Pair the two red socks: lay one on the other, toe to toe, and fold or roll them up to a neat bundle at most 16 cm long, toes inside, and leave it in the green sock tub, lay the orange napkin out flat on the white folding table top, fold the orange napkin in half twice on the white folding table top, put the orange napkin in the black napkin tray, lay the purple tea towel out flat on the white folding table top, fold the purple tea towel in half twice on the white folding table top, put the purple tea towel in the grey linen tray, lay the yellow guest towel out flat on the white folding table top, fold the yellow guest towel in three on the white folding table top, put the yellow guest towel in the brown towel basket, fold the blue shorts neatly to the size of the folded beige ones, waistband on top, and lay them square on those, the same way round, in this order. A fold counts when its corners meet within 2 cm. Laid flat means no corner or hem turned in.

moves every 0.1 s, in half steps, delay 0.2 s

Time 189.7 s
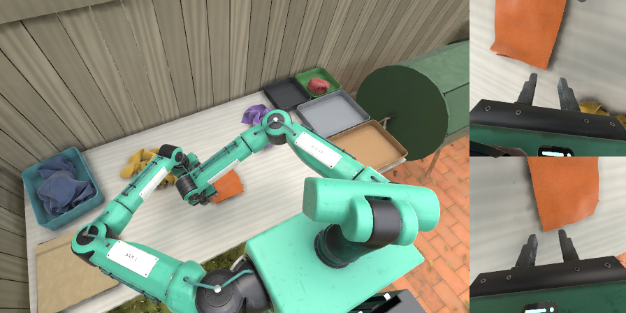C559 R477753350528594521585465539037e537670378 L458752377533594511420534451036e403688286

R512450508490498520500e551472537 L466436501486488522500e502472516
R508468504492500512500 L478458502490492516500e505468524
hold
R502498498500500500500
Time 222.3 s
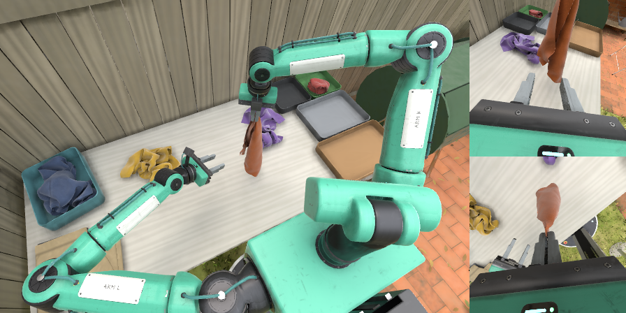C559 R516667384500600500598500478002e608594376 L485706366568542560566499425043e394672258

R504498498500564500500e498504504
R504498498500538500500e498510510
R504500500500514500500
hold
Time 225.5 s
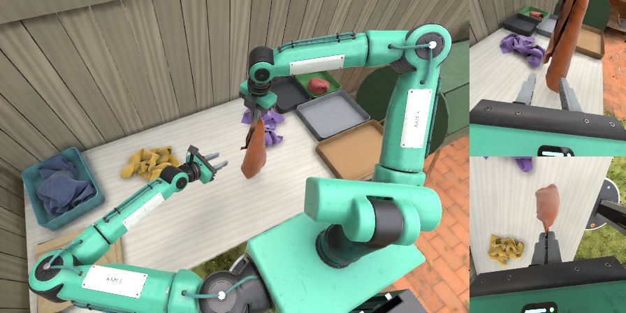C559 R516667384500600500572500431002e608595376 L489708371568541560566499425039e395672265

L529514527502498498500e511500548
L531516527502498496495
L531516527504496496500
L531516527
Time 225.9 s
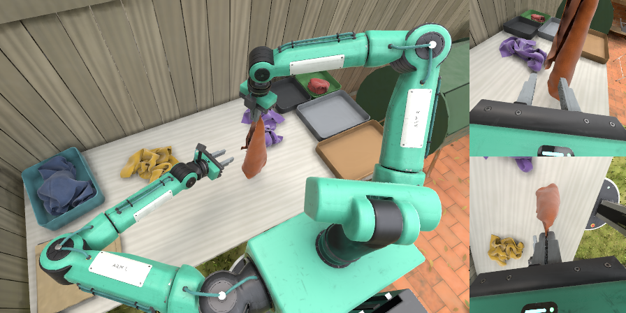C559 R516667384500600500572500431002e608595376 L495712377568538563568500427037e397672274

L531514527502498498500
L531512527502498498500
L520508516502498498500
L508502504502498500503
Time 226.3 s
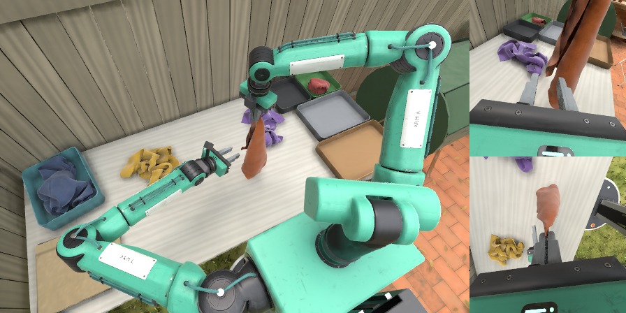C559 R516667384500600500572500431002e608595376 L501715383568536564569499428032e400681282

hold
L500496496500500500495
hold
hold
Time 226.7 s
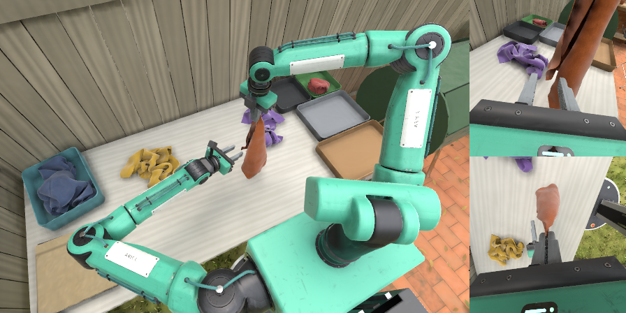C559 R516667384500600500572500431002e608595376 L503717385567535566570500428035e402686284

hold
hold
hold
hold
hold
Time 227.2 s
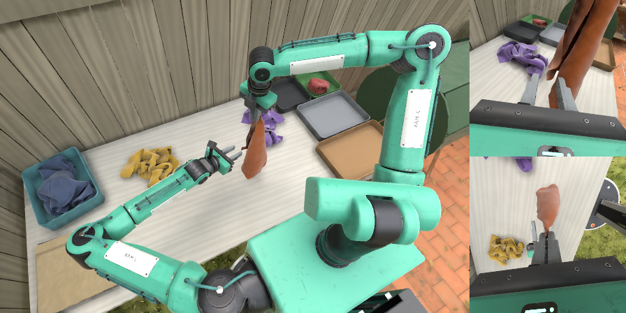C559 R516667384500600500572500431002e608595376 L503716385567535565570499428030e401685284

L504500498
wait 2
L502498498
hold
L502498498500500500503
L508500502
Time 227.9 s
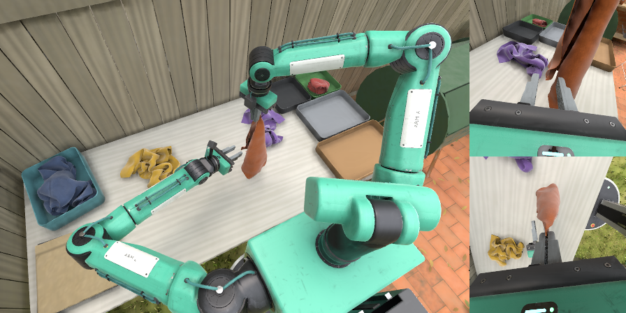C559 R516667384500600500572500431002e608595376 L503717385567535565570500428030e402685284

L516504510500500500492
L520508514
L520508514500500500490
L520506512
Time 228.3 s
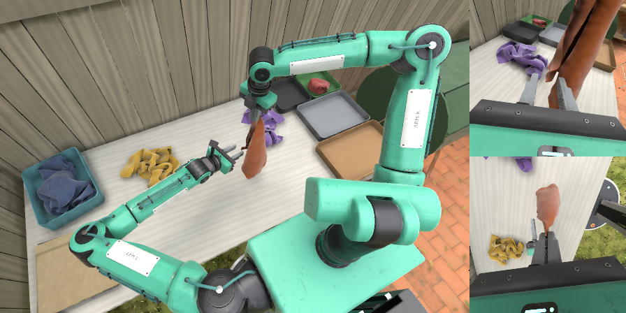C559 R516667384500600500572500431002e608595376 L505717387567535565570499428025e402686285

L518506512
L518506510
L518506510
L514504508
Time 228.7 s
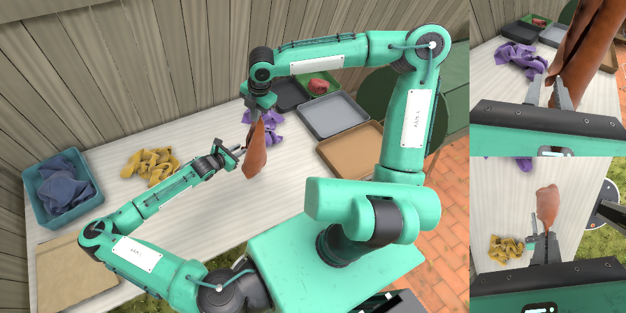C559 R516667384500600500572500431002e608595376 L508719390568535565570499428022e405690289

L508500504500500500503
hold
L500498498502500500476
hold
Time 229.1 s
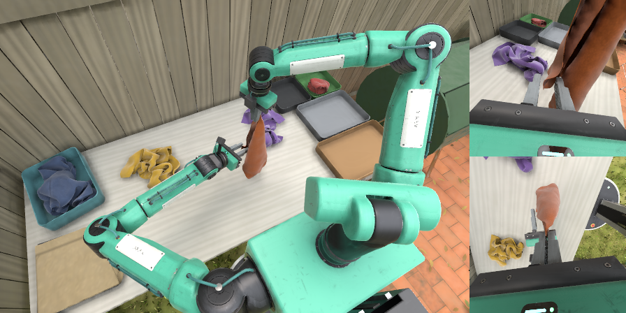C559 R516667384500600500572500431002e608595376 L511720392568535565570499428025e407692292

hold
hold
hold
hold
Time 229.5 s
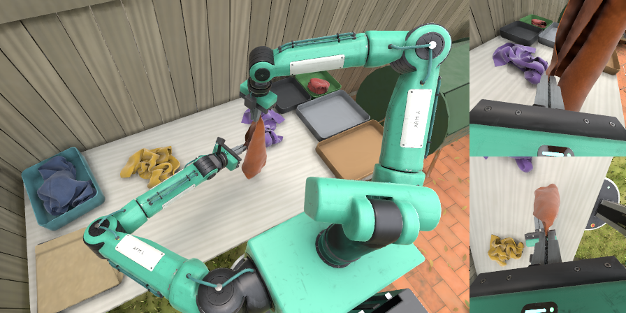C559 R516667384500600500572500431002e608595376 L510720392568534565570500428002e407692292

hold
hold
hold
hold
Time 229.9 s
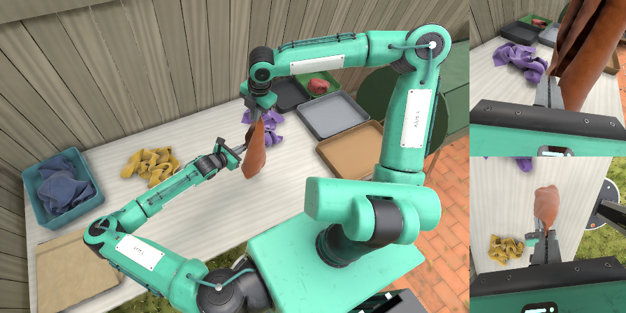C559 R516667384500600500572500431002e608595376 L510720392568534565570500428002e407692292

hold
hold
hold
hold
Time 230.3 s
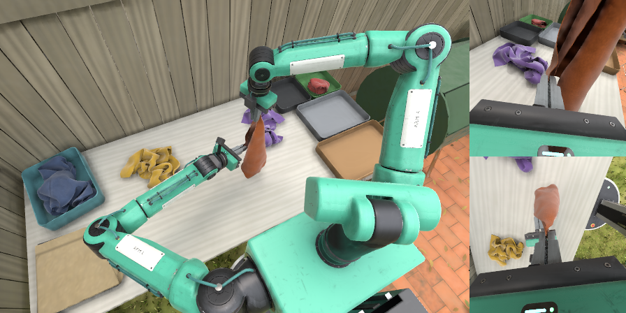C559 R516667384500600500572500431002e608595376 L510720392568534565570500428002e407692292

hold
hold
hold
hold
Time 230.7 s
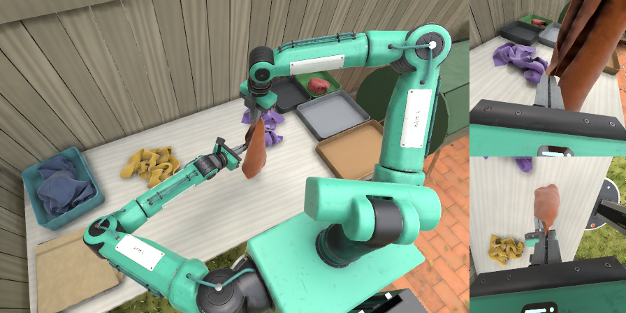C559 R516667384500600500572500431002e608595376 L510720392568534565570500428002e407692292

hold
R502502492500496500500 L504496494498510504500
R502504486500492500500 L492494498498514506500e491400528
R504506484500490500500 L480492506498512508500e494436514
R502508482500488502500 L480492504496516508500e498496498
R500512478500482500500 L480486500496526508500e502540490
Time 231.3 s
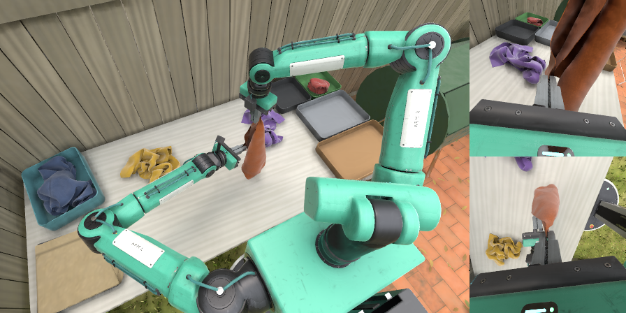C559 R516668383500600500574500433002e608595377 L510720392570536561565500424002e406682294

R501512474500480500500 L474480497496534510500e506550492
R503514472500480500500 L472484497496536510500e510538504
R503514474500478500500 L472484499496536510500e514518516
R503514474500478500500 L472484501496534510500
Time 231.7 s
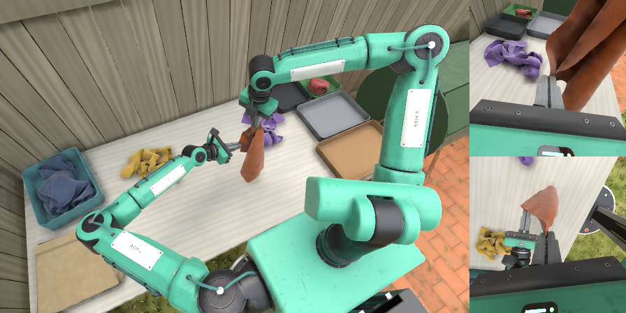C559 R516671379500600500582500442002e608596377 L504717393577543547552502414002e405685293

R503516472500478500500 L472484501496534512500
R501516472500478500500 L472484499496534512500
R501514472500478500500 L468484501496534512500
R501512472500478502500 L468484501496532512500
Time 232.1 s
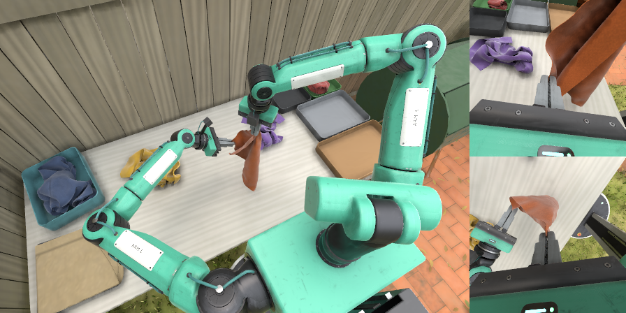C559 R516674374500600500590500456002e607597379 L497714393583550525528502404002e408687297

R499514470498478500500 L468482499496532512500
R493512466498478500500 L470480493500532514500e519468538
R487512462500478500500 L472478491504532516500e515464532
R487512460500478500500 L472478489506530516500e515468530
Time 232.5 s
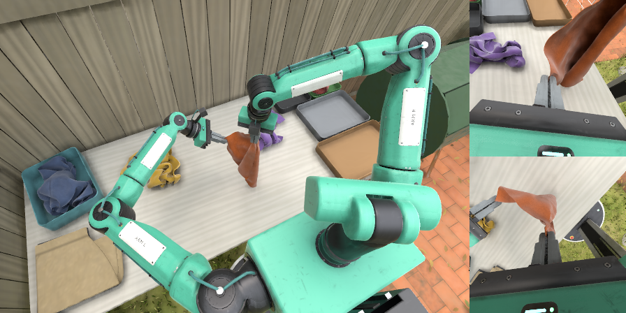C559 R516677368500600500596500472002e605598380 L490711393582557503504500400002e412683304

R487510462500478500500 L474478487504530516500e517472530
R487510464500478502500 L472474489504532516500e517468526
R487512462500478502500 L472476489506532516500e519470530
R487510462500478500500 L472476491506532516500e519468526
